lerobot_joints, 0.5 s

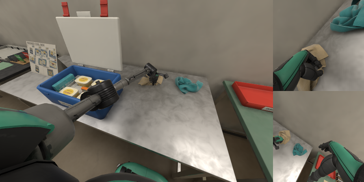R joints 127 34 -70 66 -101 103 -150, 546 -212 1377, 0 0 -100, 100 0 0, 96, tips 15 -12 123, 21 106 124, 4 106 125, -13 107 122, -28 104 102. L joints 68 9 -58 39 36 -50 20, 715 106 837, 3 6 -100, -99 17 -2, 4, tips 14 -34 125, 21 -53 126, 3 -52 126, -13 -49 122, -27 -50 110. Torso joints 276. Base. Head 20 40. Camera 118 29 1333, 66 26 -70, 34 -94 -3
{"right_j1.pos": 127.0, "right_j2.pos": 34.0, "right_j3.pos": -70.4, "right_j4.pos": 65.9, "right_j5.pos": -100.9, "right_j6.pos": 103.1, "right_j7.pos": -150.0, "right_grip.pos": 100, "right_thumb_x.pos": 15.0, "right_thumb_y.pos": -12.0, "right_thumb_z.pos": 123.1, "right_index_x.pos": 21.1, "right_index_y.pos": 105.6, "right_index_z.pos": 124.2, "right_middle_x.pos": 4.0, "right_middle_y.pos": 106.2, "right_middle_z.pos": 125.3, "right_ring_x.pos": -12.5, "right_ring_y.pos": 106.7, "right_ring_z.pos": 121.6, "right_little_x.pos": -28.1, "right_little_y.pos": 104.4, "right_little_z.pos": 102.2, "left_j1.pos": 68.1, "left_j2.pos": 8.7, "left_j3.pos": -57.9, "left_j4.pos": 39.5, "left_j5.pos": 36.3, "left_j6.pos": -49.5, "left_j7.pos": 20.3, "left_grip.pos": 4, "left_thumb_x.pos": 13.8, "left_thumb_y.pos": -34.0, "left_thumb_z.pos": 125.2, "left_index_x.pos": 21.2, "left_index_y.pos": -53.3, "left_index_z.pos": 126.2, "left_middle_x.pos": 3.4, "left_middle_y.pos": -52.0, "left_middle_z.pos": 125.8, "left_ring_x.pos": -12.8, "left_ring_y.pos": -48.7, "left_ring_z.pos": 122.0, "left_little_x.pos": -27.2, "left_little_y.pos": -49.6, "left_little_z.pos": 109.6, "t1.pos": 275.8, "forward.pos": 0.0, "left.pos": 0.0, "turn_left.pos": 0.0, "pan.pos": 20.1, "tilt.pos": 39.9}

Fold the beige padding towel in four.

{"right_j1.pos": 127.1, "right_j2.pos": 34.0, "right_j3.pos": -70.3, "right_j4.pos": 65.9, "right_j5.pos": -100.9, "right_j6.pos": 103.2, "right_j7.pos": -150.0, "right_grip.pos": 100, "right_thumb_x.pos": 14.9, "right_thumb_y.pos": -11.9, "right_thumb_z.pos": 123.1, "right_index_x.pos": 21.1, "right_index_y.pos": 105.6, "right_index_z.pos": 124.2, "right_middle_x.pos": 3.9, "right_middle_y.pos": 106.2, "right_middle_z.pos": 125.3, "right_ring_x.pos": -12.6, "right_ring_y.pos": 106.7, "right_ring_z.pos": 121.6, "right_little_x.pos": -28.1, "right_little_y.pos": 104.4, "right_little_z.pos": 102.2, "left_j1.pos": 67.5, "left_j2.pos": 11.1, "left_j3.pos": -57.2, "left_j4.pos": 44.0, "left_j5.pos": 37.5, "left_j6.pos": -51.9, "left_j7.pos": 19.4, "left_grip.pos": 0, "left_thumb_x.pos": 18.2, "left_thumb_y.pos": -64.1, "left_thumb_z.pos": 113.1, "left_index_x.pos": 20.0, "left_index_y.pos": -37.1, "left_index_z.pos": 119.2, "left_middle_x.pos": 4.5, "left_middle_y.pos": -44.7, "left_middle_z.pos": 121.6, "left_ring_x.pos": -12.6, "left_ring_y.pos": -47.4, "left_ring_z.pos": 121.6, "left_little_x.pos": -27.1, "left_little_y.pos": -49.4, "left_little_z.pos": 109.5, "t1.pos": 275.6, "forward.pos": 0.0, "left.pos": -0.2, "turn_left.pos": 0.0, "pan.pos": 20.1, "tilt.pos": 39.9}
